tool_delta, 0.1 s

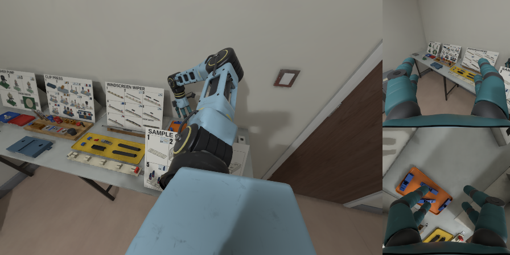R -36 491 595, 17 98 -11, 50 -19 -85, 63, tips 19 -40 131, 19 39 131, -19 40 131, -19 -40 131. L -420 123 -150, -48 8 88, 88 6 47, 112, tips 19 66 131, 19 -66 131, -19 -66 131, -19 66 131. Base. Head -80 44. Camera 639, 0 70 72, 100 0 0

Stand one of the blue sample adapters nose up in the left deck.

R500500500500500500501t500500500i500500500m500500500r500500500 L500500500500500500500t500500500r500500500 B538493481
